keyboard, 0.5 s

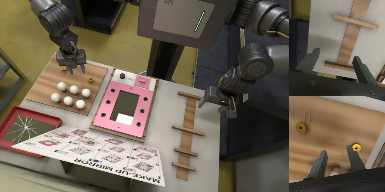R -249 697 492, 0 100 0, 98 0 20, 44. L 343 635 302, 0 100 0, -97 0 23, 74. Base. Camera 767, 9 88 47, 100 -10 0

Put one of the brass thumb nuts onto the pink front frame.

R> d16 f8 s3 q18
